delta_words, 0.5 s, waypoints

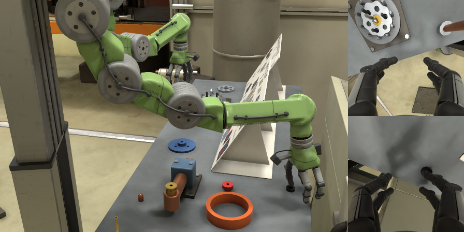R 359 666 948, 17 99 0, -21 4 98, 68, tips 19 -38 147, 18 47 146, -18 38 147, -18 -37 147. L 16 581 1642, 0 100 0, -58 0 -82, 55, tips 19 45 147, 18 -26 146, -18 -59 147, -18 59 146. Base. Camera 699, -1 41 91, 100 2 0

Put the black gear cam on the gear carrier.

R left 10 up 23 away 49 tipnear 1 ccw 16 tipleft 8 close 17t500512499i500494500m500488500r500511500 L right 0 tipaway 0 open 1t500500500i500500500m500500500r500500500 B500500500
